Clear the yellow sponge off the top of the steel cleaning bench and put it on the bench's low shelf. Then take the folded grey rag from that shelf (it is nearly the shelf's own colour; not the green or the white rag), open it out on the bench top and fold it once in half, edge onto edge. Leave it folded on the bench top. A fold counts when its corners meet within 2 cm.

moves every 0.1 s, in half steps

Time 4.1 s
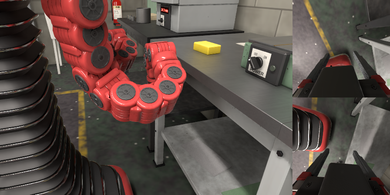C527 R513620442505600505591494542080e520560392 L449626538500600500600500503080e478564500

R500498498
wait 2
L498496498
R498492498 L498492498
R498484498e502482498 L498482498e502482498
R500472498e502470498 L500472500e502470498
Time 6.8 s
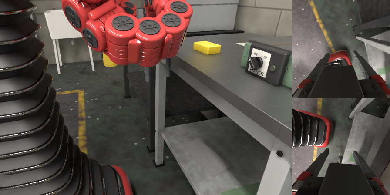C527 R513577442505600505591494542080e521518392 L449583538500600500600500503080e479522501

R498442498e500446500 L498442498e500446498
R498442498e500444500 L500442498e502444498
R498442500e500446500 L500442498e502446498
R500444500e500448500 L500444498e502446498
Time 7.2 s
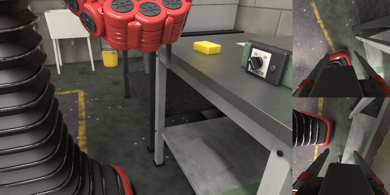C527 R513568442505600505591494542080e521509392 L449574538500600500600500503080e479513501

R500446498e500450500 L498446498e500448498
R500446498e500450498 L498446498e500450498
R498450498e498452498 L498448498e500452498
R498456498e496456498 L498456498e498454496
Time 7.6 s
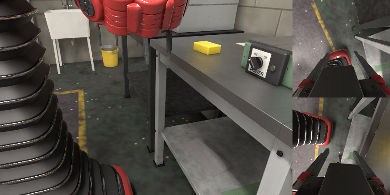C527 R513560442505600505591494542080e521500392 L449566538500600500600500503080e479504501

R498468498e496464496 L498466498e498464494
R498480498
hold
hold
